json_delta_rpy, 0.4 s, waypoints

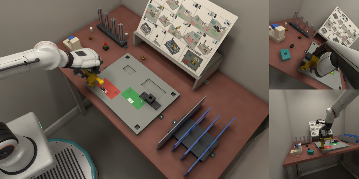R 501 132 122, 4 -1 -100, 98 21 4, 26, tips 21 43 176, 34 90 178, 9 90 177, -14 61 79, -31 59 73. Base. Camera 357 -501 956, 28 45 -85, 85 -52 0

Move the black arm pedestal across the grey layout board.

{"arm": {"position": {"x": 0.0, "y": 0.2, "z": 24.3}, "rotation": {"roll": 0.1, "pitch": -0.1, "yaw": 0.5}, "grip": 0.47, "thumb": {"thumb_x": -0.1, "thumb_y": -20.9, "thumb_z": 0.1}, "index": {"index_x": 0.0, "index_y": 21.3, "index_z": 0.0}, "middle": {"middle_x": 0.0, "middle_y": 20.8, "middle_z": 0.0}, "ring": {"ring_x": 0.1, "ring_y": -1.9, "ring_z": 7.2}, "little": {"little_x": 0.4, "little_y": -2.8, "little_z": 7.9}}}
